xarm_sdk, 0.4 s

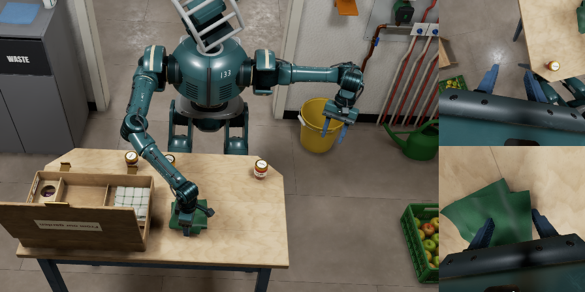R 565 -55 14, -3 1 -100, 99 -14 -3, 72. L 369 441 301, 34 -16 -93, -43 -90 0, 50. Base. Camera 1552 27 1586, -66 1 -75, -2 100 3
right.set_servo_cartesian([564.7, -55.0, 13.6, -178.0, -0.1, 81.8])
right.set_gripper_position(559)
left.set_servo_cartesian([368.7, 440.5, 301.1, -179.9, -22.3, -25.4])
left.set_gripper_position(385)
base.move(0.0, 0.0, 0.0)

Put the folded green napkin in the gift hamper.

right.set_servo_cartesian([555.0, -53.8, 9.6, -177.2, 0.2, 81.7])
right.set_gripper_position(457)
left.set_servo_cartesian([368.8, 440.5, 301.3, -179.9, -22.3, -25.4])
base.move(-0.1, -0.1, 0.0)
